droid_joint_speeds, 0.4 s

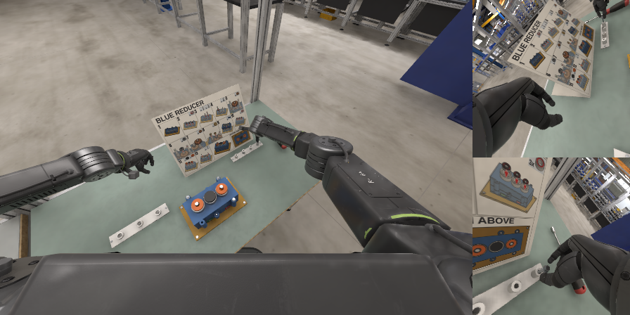R joints 64 9 -92 44 36 -55 81, 671 -116 922, 0 0 -100, 92 -40 0, 12, tips 13 22 105, 13 57 106, 6 36 62, -8 34 55, -18 34 49. L joints 32 87 -58 127 42 -43 49, 421 324 1042, 0 0 -100, -99 17 0, 10, tips 13 -24 105, 13 -56 106, 5 -37 62, -9 -34 55, -18 -33 50. Torso joints 892. Base. Head 0 56. Camera 125 2 1550, 56 0 -83, 0 -100 0

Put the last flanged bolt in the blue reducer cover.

[0.00, 0.00, 0.00, 0.00, 0.00, 0.00, 0.00, 0.98, 0.000, 0.017, 0.000, 0.000, -0.017, 0.000, 0.000, 0.000, 0.000, 0.000, 0.000, 0.000, 0.002, -0.002, 0.003, 0.00, 0.00, 0.00, 0.00, 0.00, 0.00, 0.00, 0.88, 0.000, 0.000, 0.000, 0.000, 0.000, 0.000, 0.000, 0.000, 0.000, 0.000, 0.000, 0.000, 0.000, 0.000, 0.000, 0.000, 0.000, 0.000, 0.000, 0.00, 0.00]
